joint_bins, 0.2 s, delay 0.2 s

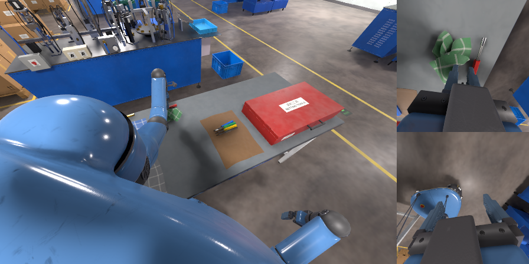R joints 28 -9 117 0 -109 -28, 342 -352 747, 0 0 -100, 0 -100 0, 94. L joints 38 45 62 0 -108 109, 546 586 874, -1 0 -100, 53 85 -1, 24. Torso joints 605. Base. Head 32 55. Camera 92 39 1520, 49 30 -82, 53 -85 0

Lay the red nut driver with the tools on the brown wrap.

128 128 128 128 128 128 255 132 132 118 128 134 125 64 128 128 128 128 128 128
